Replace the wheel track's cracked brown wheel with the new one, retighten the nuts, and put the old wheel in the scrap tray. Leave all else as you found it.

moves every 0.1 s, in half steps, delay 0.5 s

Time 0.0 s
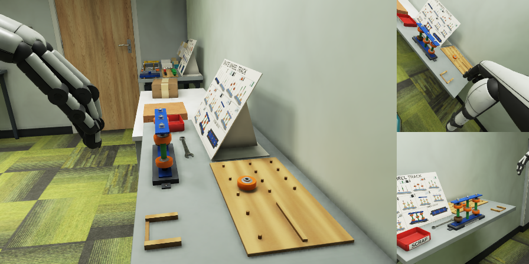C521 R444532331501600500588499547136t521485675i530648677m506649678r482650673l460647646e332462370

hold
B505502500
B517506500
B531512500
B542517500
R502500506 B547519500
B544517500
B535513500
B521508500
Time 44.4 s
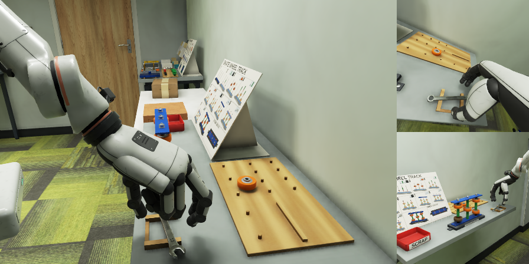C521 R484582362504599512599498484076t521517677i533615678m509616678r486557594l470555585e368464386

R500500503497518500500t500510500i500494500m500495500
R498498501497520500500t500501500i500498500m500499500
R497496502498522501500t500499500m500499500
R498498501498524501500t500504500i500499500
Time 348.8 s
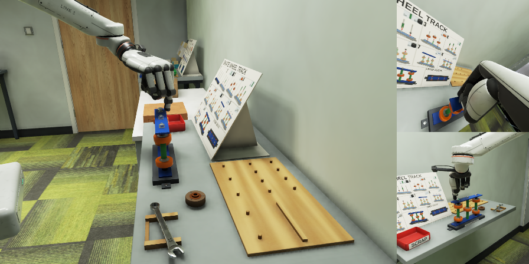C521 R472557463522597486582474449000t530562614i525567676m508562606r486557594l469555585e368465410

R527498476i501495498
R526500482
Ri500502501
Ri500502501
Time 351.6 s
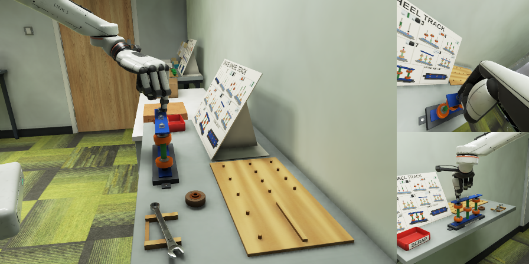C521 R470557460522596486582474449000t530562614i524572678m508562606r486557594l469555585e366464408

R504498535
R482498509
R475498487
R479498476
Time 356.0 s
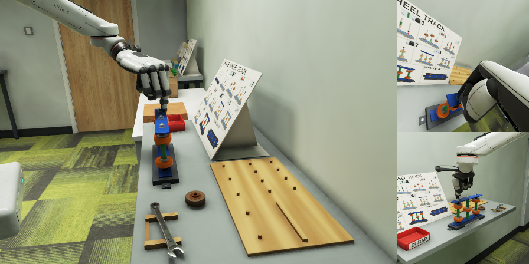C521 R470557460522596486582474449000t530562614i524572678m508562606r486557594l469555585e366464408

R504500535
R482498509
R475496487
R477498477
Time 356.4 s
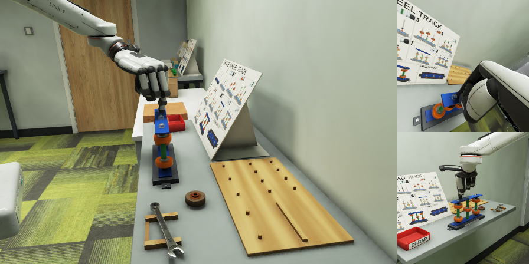C521 R472557457522597486582474449000t530562614i525566676m508562606r486557594l469555585e364464406

R472500477
R470500481
R497498480i500495498
R528498481
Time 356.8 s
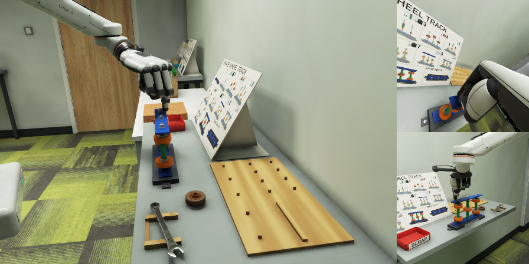C521 R472557463522596486582474449000t530562614i525568677m508562606r486557594l469555585e368465410

R539500510
R530500542
R506500536
R482498509
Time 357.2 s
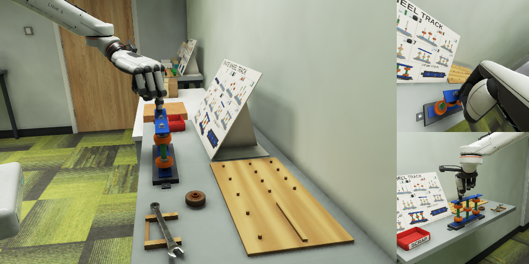C521 R467557458523596486582474449000t530562614i525568677m508562606r486557594l469555585e364464406

R475496487
R479498476
R469502473i499503501
R466504479i500501500
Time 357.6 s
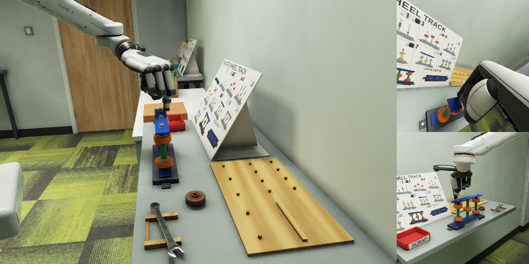C521 R474557463522597486582474449000t530562614i525564676m508562606r486557594l469555585e368465410

R494504479i500500501
R527502476i500501500
R528500481i500501500
Ri500499500
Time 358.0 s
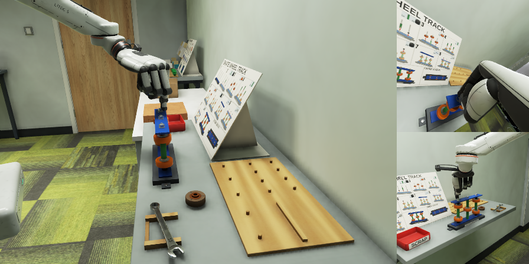C521 R471556460523596486582473449000t530562614i524569677m508562606r486557594l469555585e366464408

Ri499504502
Ri500499500
R502500503
R513500526
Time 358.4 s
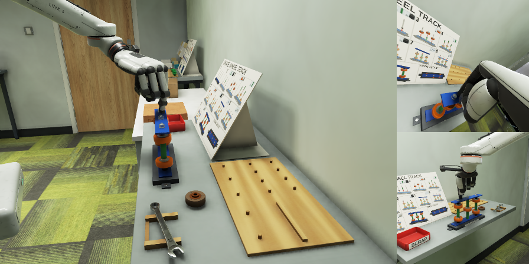C521 R471557456522597486582474449000t530562614i524569677m508562606r486557594l469555585e364464405

R520498548
R504500538
R482500509
R475498487
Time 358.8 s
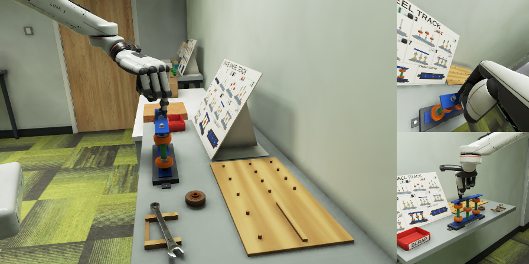C521 R472557456522597486582474449000t530562614i524570677m508562606r486557594l469555585e364464405

R479498476
R473500475
R471500479i501495499
R496498478i501494498
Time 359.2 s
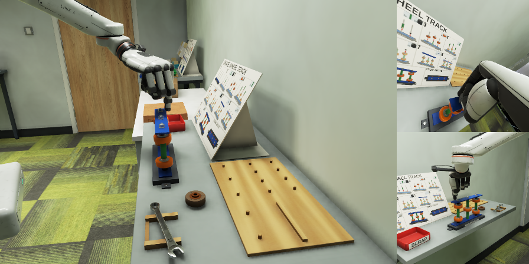C521 R473557463522597486582474449000t530562614i524568677m508562606r486557594l469555585e368465411

R528498481i501495498
R541500511i500499500
R530500542i500501501
R503498536
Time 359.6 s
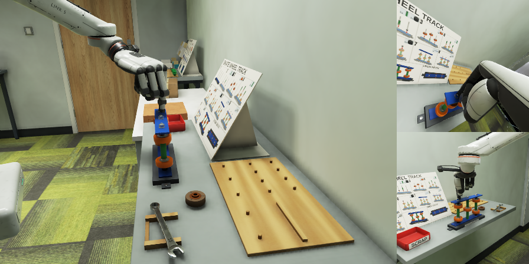C521 R468557459522596486582474449000t530562614i524572678m508562606r486557594l469555585e365464407

R480498510
R477498487
R479498476i499502501
R470500475
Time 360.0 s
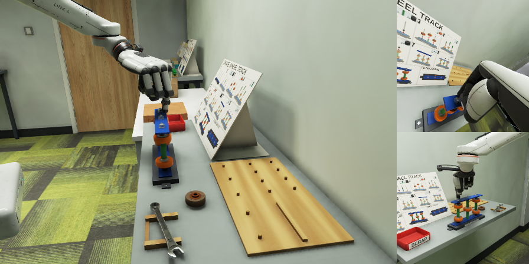C521 R474557460522597486582474449000t530562614i525567676m508562606r486557594l469555585e366464407

R468502479i500497499
R498500478i500497499
R531500481i500497499
R540500512
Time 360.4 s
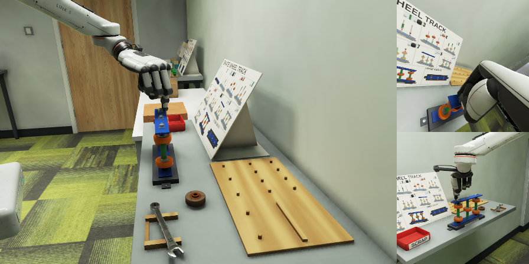C521 R471556462523596486582473449000t530562614i525570677m508562606r486557594l469555585e367465409

R529498541i500499500
R504498535
R482500509
R476498488
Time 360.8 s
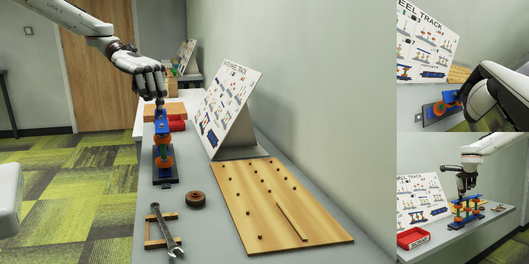C521 R469556457523596486582474449000t530562614i524569677m508562606r486557594l469555585e363464405

R477498477
R472500477
R470500478i501497499
R497500480i501495499
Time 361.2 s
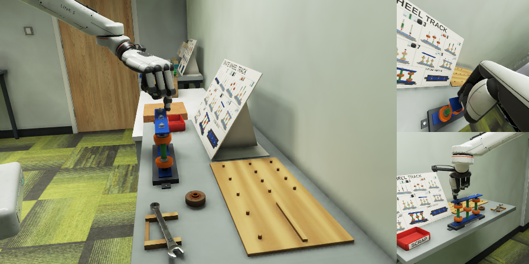C521 R473557463522597486582474449000t530562614i525567677m508562606r486557594l469555585e368465411

R529500482i500497499
R540500512
R529498541i500501500
R504498535i500501500
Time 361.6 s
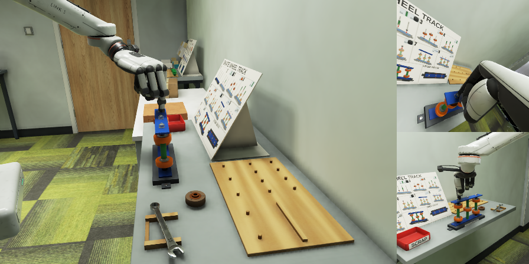C521 R468557459523596486582474449000t530562614i524569677m508562606r486557594l469555585e364464406

R483498511
R476498488i500499500
R479498476i499503501
R473500475
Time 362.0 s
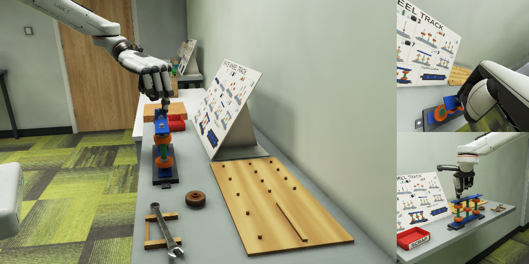C521 R473557460522597486582474449000t530562614i525567676m508562606r486557594l469555585e366464407

R471500479i501496499
R497500480
R527500476i501497499
R526500482i500499500
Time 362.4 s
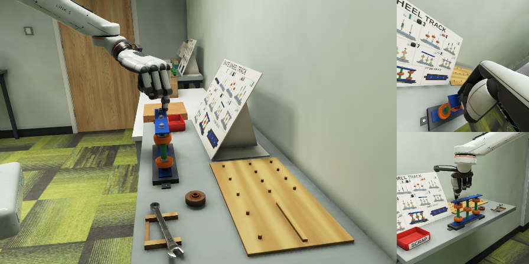C521 R471556462523596486582474449000t530562614i524571678m508562606r486557594l469555585e367465409

R509498493
hold
hold
R513498526
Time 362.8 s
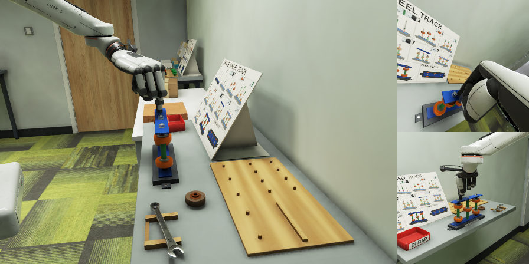C521 R469557457523596486582474449000t530562614i525568677m508562606r486557594l469555585e363464405

R521500550
R505502539
R483500511
R476496486
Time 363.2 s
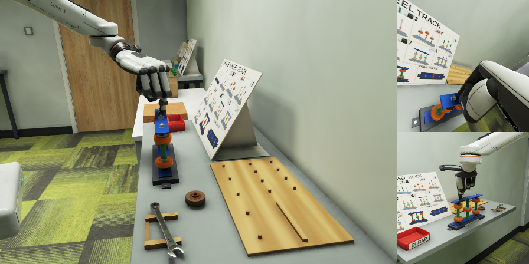C521 R471557456522597486582474449000t530562614i525566676m508562606r486557594l469555585e364464406

R479498476
R470500475i499500500
R468502479i500498499
R497502480i501496499
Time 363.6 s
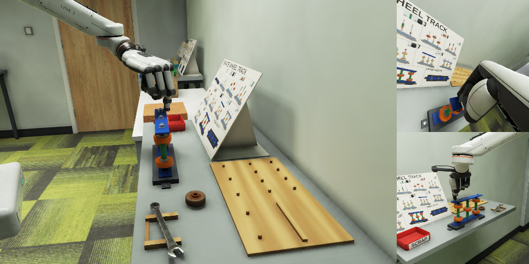C521 R473557463522597486582474449000t530562614i525566676m508562606r486557594l469555585e368465411

R531500481
R540500509
R529498541
R504498538
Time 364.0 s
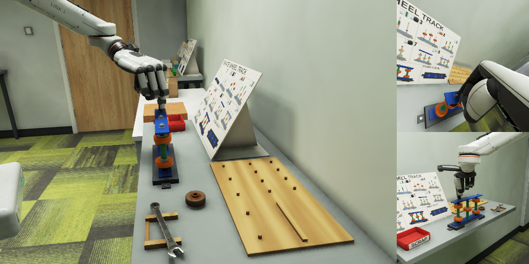C521 R468556459523596486582474449000t530562614i524571678m508562606r486557594l469555585e365464407

R482498509
R476498488
R479498476
R473500475i500498499
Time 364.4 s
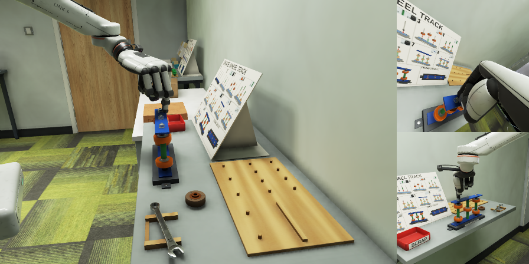C521 R473557460522597487582474449000t530562614i525568677m508562606r486557594l469555585e366464407

R471500479i500496499
R497500480i500496499
R529500482
R541502511i500499500
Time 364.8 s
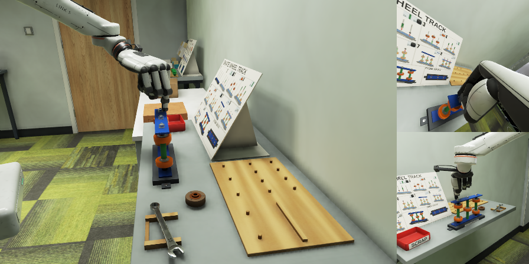C521 R471556462523596486582474449000t530562614i524571678m508562606r486557594l469555585e367465409

R532500541
R504498535
R480498510
R475496487
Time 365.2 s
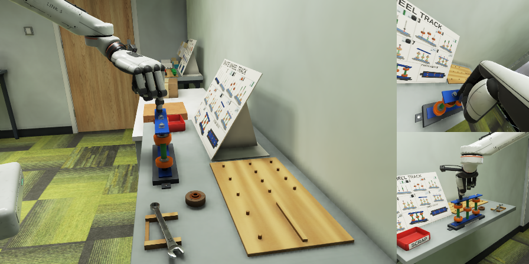C521 R469556457523596486582474449000t530562614i524569677m508562606r486557594l469555585e363464405

R479498476
R473500475
R471502479
R497500480
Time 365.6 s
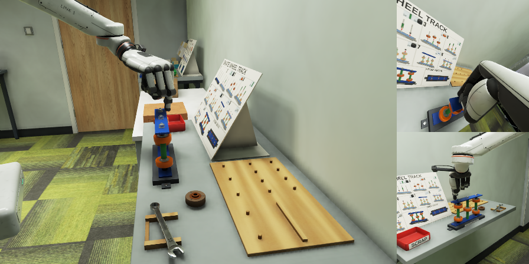C521 R473557463522597486582474449000t530562614i524568677m508562606r486557594l469555585e368465411

R527498476i501496499
R529500482i500499500
hold
hold
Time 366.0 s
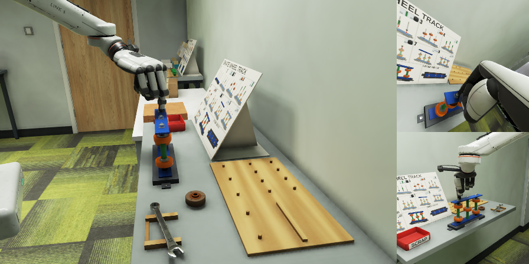C521 R468557459522596486582474449000t530562614i524571678m508562606r486557594l469555585e365464407

Ri500501500
R499496498
R499484498
R499472498i500499500
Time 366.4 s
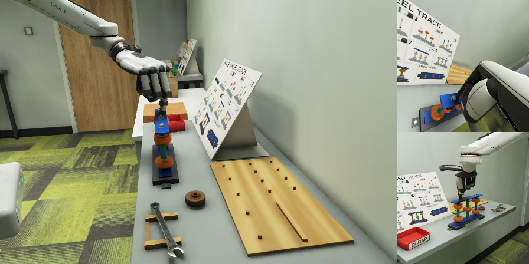C521 R472557456522597486582474449000t530562614i525567677m508562606r486557594l469555585e364464406

R499478498i500500501
hold
R500500497
hold
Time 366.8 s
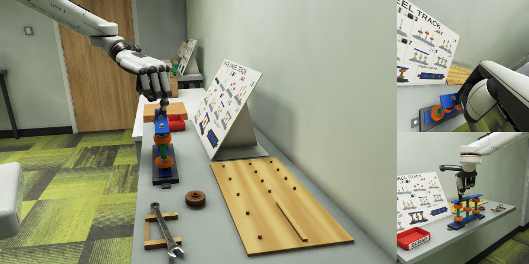C521 R472556456522597486582474449000t530562614i525568677m508562606r486557594l469555585e364464405

hold
hold
Rt500501503i499505502m500500501
Rt499498524i498520505m499501516
Rt495475553i500547506m498520548
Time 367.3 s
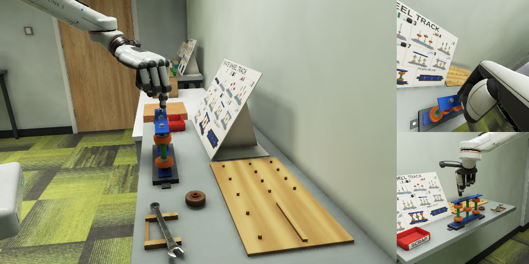C521 R472553456522597486582474449000t530562614i525567677m508562606r486557594l469555585e363464404

Rt493435556i506564501m498551564
Rt494432533i509554496m500580549l501500500
Rt497452506i508529495m501555522
Rt499480497i505513496m503530501
Rt499492498i502506498m502513499
hold
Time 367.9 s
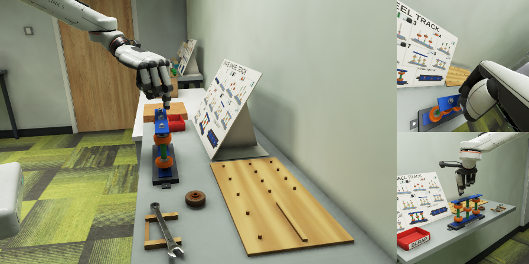C521 R472553456522597486582474449000t528558644i523591682m507565629r486557594l469555585e364464404

hold
hold
R501478492500506500500t500506501i500491501m500494499
R501458482502512499500t500512501i500485501m500489499
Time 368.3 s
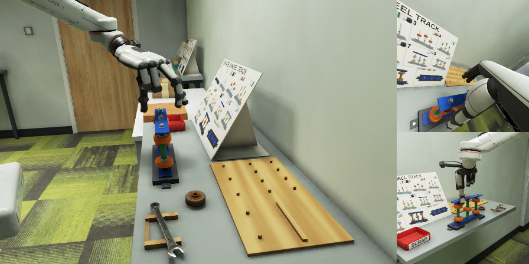C521 R472553456522597486582474449133t522488676i533645678m508640679r486557594l469555585e364464404

R504460464504524499500t500515501i500486500m500488500
R505478448506536501500t500513500i500488500m500487501
R507490441503542500500t500512500i500488500m500487500
R509498440503542500500t500513500i500487500m500488500
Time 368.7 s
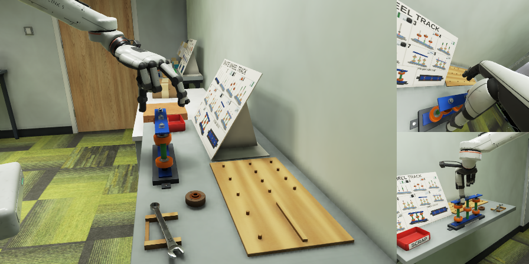C521 R472553456522597486582474449136t521485675i534648677m509649678r486557594l469555585e363463404

R509500440503542500500t500513500i500488500m500488500
R508500438504544499500t500511500i500488500m500488500
R508500438504544499500t500510500i500488500m500488500
R508498438503542500500t500509500i500488500m500488500
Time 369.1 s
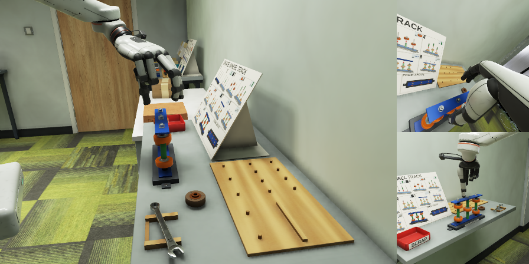C521 R472546447519597485569476432106t521503677i534629678m509632678r486557594l469555585e365464404

R508498438503542500500t500509500i500488500m500488500
R508500438503544500500t500509500i500488500m500488500
R508500438503544500500t500509500i500489500m500488500
R508500438503542500500t500510500i500495500m500489500
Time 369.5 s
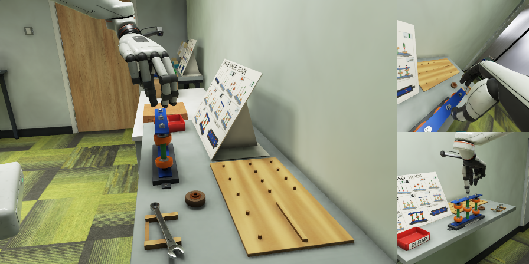C521 R474546436515598484547479415078t521517677i534614678m509618678r486557594l469555585e369465406

R508500438503542500500t500510500i500496500m500495500
R508500438503542500500t500501500
R508498438503542500500t501509498i499493499m500494498r500501497l501500498
R506498437503544500500t500504500i500499500m500498500r500501500l501500500
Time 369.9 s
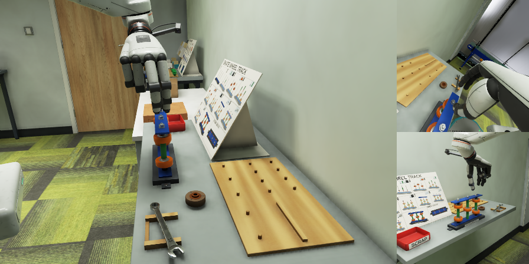C521 R475546422510598484517482403050t521528677i534598678m509602678r486557594l469555585e375466407

R506500437504542499500t500507498i500498499m500497499r500500499l501500499
R506500439504540499500t499498501i501503501m500502501r500500502l500500501
R508500438503542500500t500499501r500500501
R508500438503542500500
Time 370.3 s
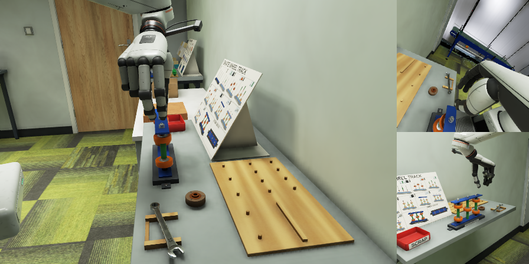C521 R477546407504599485482486403032t521538677i534590678m509592678r486557594l469555585e385469406

R506500437504542499500i500501500
R505500438504542499500
R505506438506542501500
R505514438506540501500
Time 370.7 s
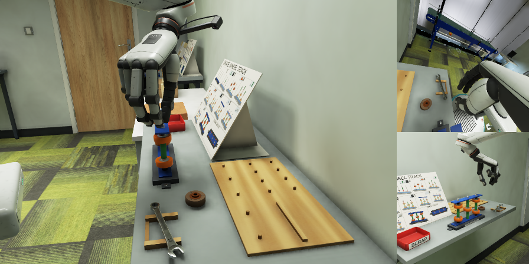C521 R479545394500599489451490413025t521543676i534589678m509590677r486557593l470555584e394473403

R504528441503538500500
R504544446503536500500
R502558460503528500500
R500568474502516499500
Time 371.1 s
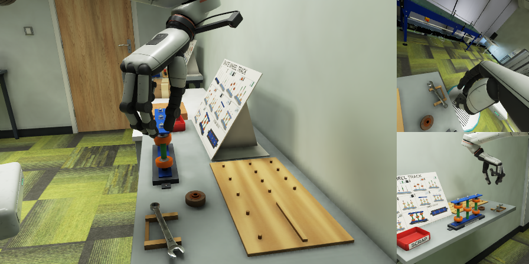C521 R480546381497600493425493434027t522543677i534591678m509591678r486557594l470555585e403478397

R499574488500508497500
R498574497
R497572502
R497572502
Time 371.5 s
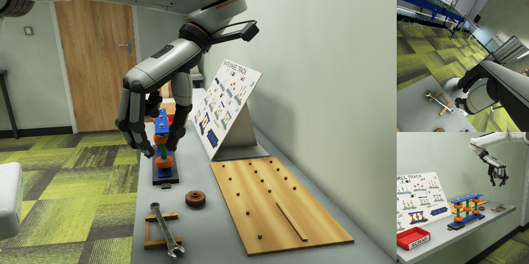C521 R482554368495600498410495458027t522543677i534591678m509591678r486557594l470555585e411484390

R497566502
R497552500
R497528500
R498506501
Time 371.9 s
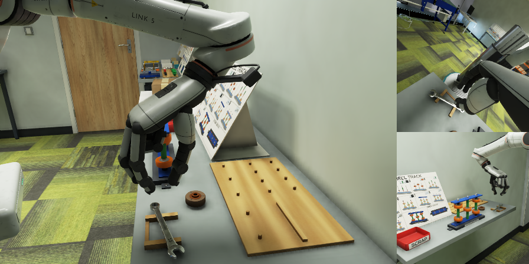C521 R482569366495600498407495463027t522543677i534591678m509591678r486557594l470555585e413486389

hold
hold
R497498500
hold
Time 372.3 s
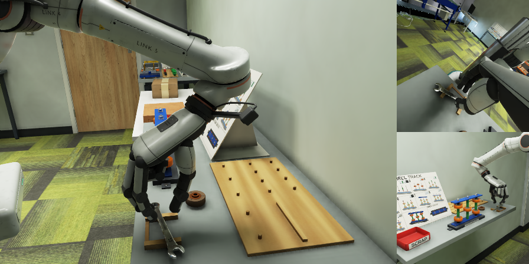C521 R482584366495600498407495463027t522543677i534591678m509591678r486557594l470555585e416489389

hold
hold
hold
hold
R496496501
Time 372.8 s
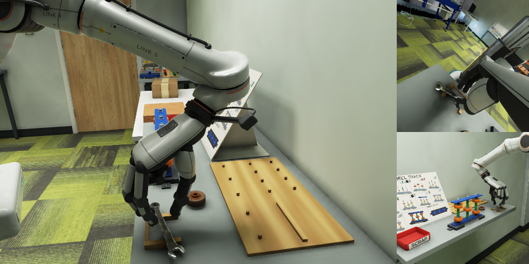C521 R482585366496600498407496462027t522543677i534591678m509591678r486557594l470555585e416489389

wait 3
R497514500
R494528499
R494530499501498502500
R497520500
R498516501
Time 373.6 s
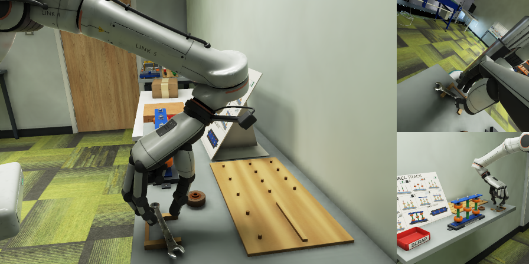C521 R482584366496600498407496462027t522543677i534591678m509591678r486557594l470555585e416488389

R497514500
R497508500499500498500
Rt500499500
hold
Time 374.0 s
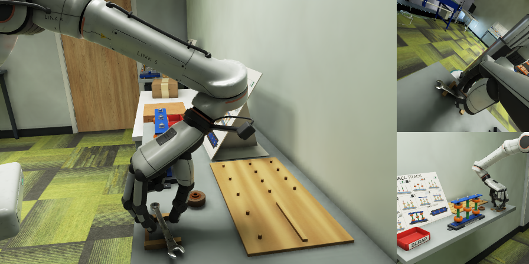C521 R481589366495600499408495462027t522543677i534591678m509591678r486557594l470555585e417490389

hold
Rt500504500i500494500m500495500
R497500500
Rt500505500i500494500m500495500
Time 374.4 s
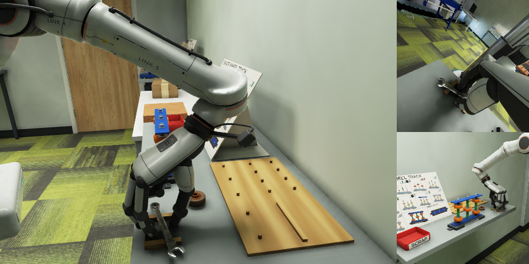C521 R481592366496600498408496462026t521543677i534591678m509591678r486557594l470555585e418490389

Rt500505500i500494500m500495500
Rt500505500i500494500m500495500
Rt500505500i500493500m500495500
Rt500501500i500498499m500495500
R497500500t500503499i499497499m500499500
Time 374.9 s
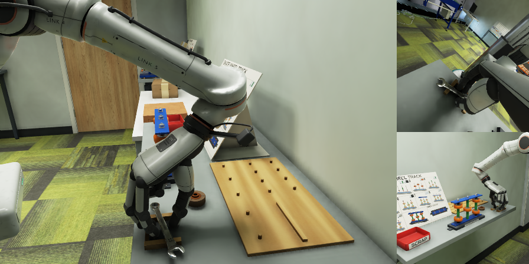C521 R481592366496600498408496462020t521545677i534586678m509587678r486557594l470555585e417490389

Rt501511497i498494498m500497498r500500498l501500498
Rt502520494i498490497m499493496r500500496l501500496
Rt503525491i497487495m499490494r500500496
Rt503524492m499490495r500500496l501501496
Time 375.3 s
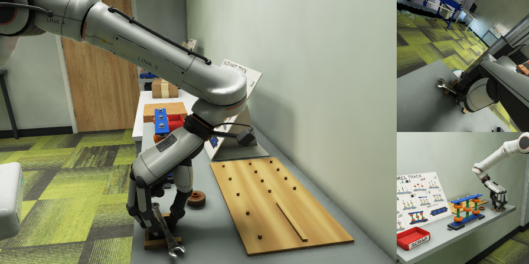C521 R481592366496600498408496462011t521548677i534580679m509581678r486557594l470555585e417490389

Rt502518495i498490497m500492497
Rt501506498i500497499m500497499r500500501l500500501
R498500501t500499500i500501500m500501500
Rt500498500i500501500r500500502
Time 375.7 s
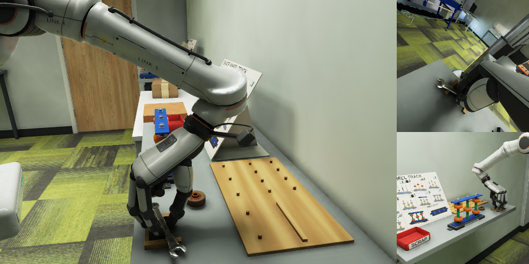C521 R481592366496600498408496462008t521550677i534579679m509580678r486557592l470555583e417490389

Rt500498500i500502500m500502500
Rt500497500i500502500m500502500
Rt500494500i500508500m500506500r500500501l500500501
R497500500t500492500i500507499r500500502l500500502
